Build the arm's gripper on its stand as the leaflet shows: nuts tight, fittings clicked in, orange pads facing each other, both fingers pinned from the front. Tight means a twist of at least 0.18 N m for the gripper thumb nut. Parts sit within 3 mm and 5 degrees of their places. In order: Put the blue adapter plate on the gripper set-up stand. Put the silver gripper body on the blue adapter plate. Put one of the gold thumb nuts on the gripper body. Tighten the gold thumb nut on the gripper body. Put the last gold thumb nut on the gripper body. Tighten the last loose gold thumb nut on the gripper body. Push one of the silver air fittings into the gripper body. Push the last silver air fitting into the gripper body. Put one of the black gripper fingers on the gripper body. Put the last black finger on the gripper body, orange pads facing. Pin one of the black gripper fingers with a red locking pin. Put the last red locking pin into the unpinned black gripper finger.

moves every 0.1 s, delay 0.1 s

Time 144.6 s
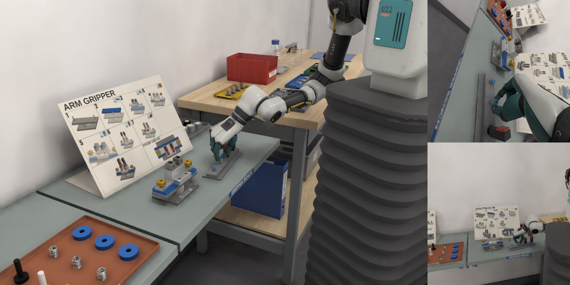C524 R503636531481595525420500440003t516533624i516557625m507545563r490543556l478541551e598586576

R486478479501492499500r500501499
R480480470500488499500t501508498i501491497
R476483464500485500500i501492497
R474485462500483500500t501507498
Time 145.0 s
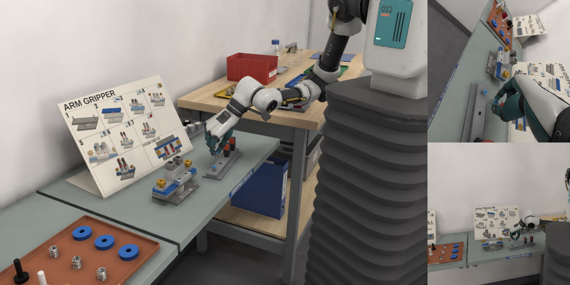C524 R498628523479595523427500432003t516533624i517557625m507545563r490543556l478541551e591589572

R474485461500483500500t501507498i501494498
R474484461500484500500i500494498r500499501
R475485462500484500500t501508498i500493498
R477489465500484500500
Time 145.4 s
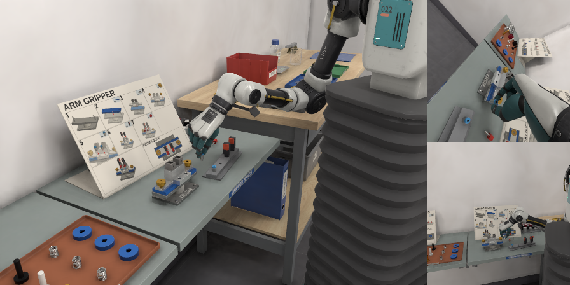C524 R486622507475595517445501416003t516533624i516557625m507545563r490543556l478541551e578594556

R479494468499486500500
R486506478499491500500
R493515487500495500500t501505498i501494498m500500501l501500501
R498512495t501504499i501495499m500500502r500500501
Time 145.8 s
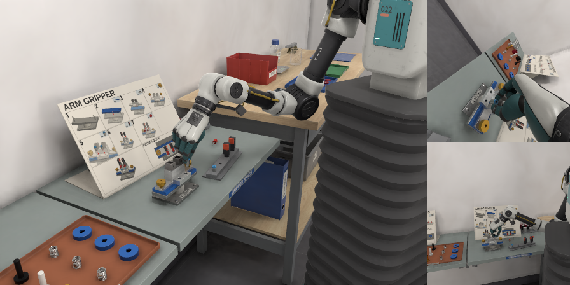C524 R478621494472595512462500407003t516533624i516558625m507545563r490542557l478541551e568594542

Rt500504499m500499502l501499502
Rt500506498i501494498m500499502r500500501
Rt500505499i500495498
Rt500504499i500497499m500500501r500499501l500500501
